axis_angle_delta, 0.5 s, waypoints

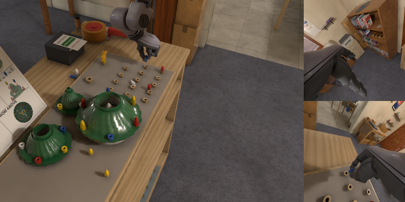R -67 -427 930, 0 0 -100, -86 50 0, 0, tips 13 36 124, 21 56 126, 5 44 66, -12 41 58, -27 37 54. L 488 386 1466, 0 0 -100, -100 0 0, 96, tips 15 12 123, 26 -105 124, 5 -106 125, -16 -106 122, -40 -102 103. Base. Camera 702 97 1614, -60 -38 -71, -59 81 7

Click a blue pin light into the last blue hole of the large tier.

right position: 0.8 4.2 0.7; rotation: -0.01 0.00 -1.00 3.5; thumb: 0.4 1.5 -0.5; index: -0.1 -1.5 -0.6; middle: 0.0 0.1 -0.3; ring: 0.0 0.1 -0.2; little: 0.0 0.1 -0.2
left position: 0.0 0.0 0.0
base: 0.0 0.0 0.0
